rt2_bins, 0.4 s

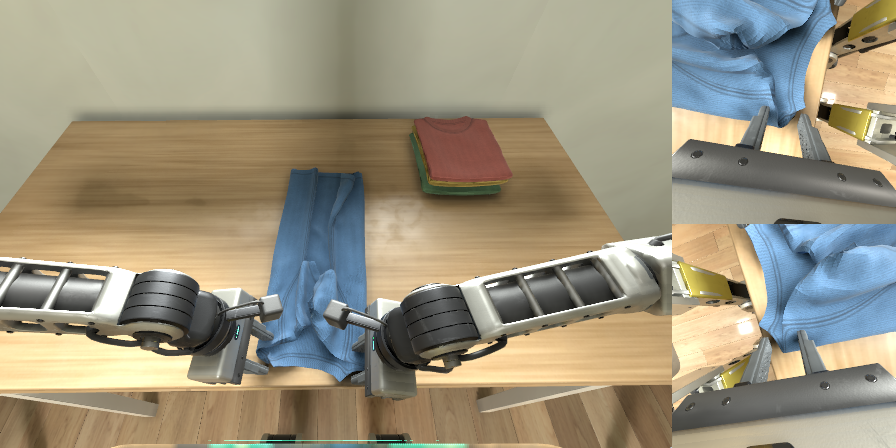R 214 -37 819, 0 31 -95, 100 -5 -1, 35. L 230 115 818, 0 -31 -95, -100 5 -2, 39. Base. Head 0 54. Camera 112 0 1325, 58 0 -81, 0 -100 0

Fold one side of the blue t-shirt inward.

0 130 128 127 128 129 128 210 131 128 128 128 127 128 200 128 128 128 128 128
